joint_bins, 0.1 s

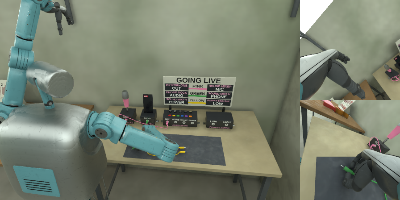R joints 10 64 -33 111 76 -41 -20, 365 -261 -2, -11 13 -99, 70 72 1, 9, tips 18 30 106, 18 65 108, 7 43 74. L joints 163 -16 -48 11 56 -113 26, 392 30 769, 22 0 -97, -97 0 -22, 96, tips 15 12 123, 21 -106 124, 4 -106 125. Torso joints 320. Base. Camera -618 -588 967, 84 17 -51, 17 -98 -6

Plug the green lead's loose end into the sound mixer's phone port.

128 128 128 128 128 128 128 26 128 128 128 128 128 128 128 128 128 128 128 128 128 128 128 128 255 128 128 128 128 128 128 128 128 128 128 128 128 128
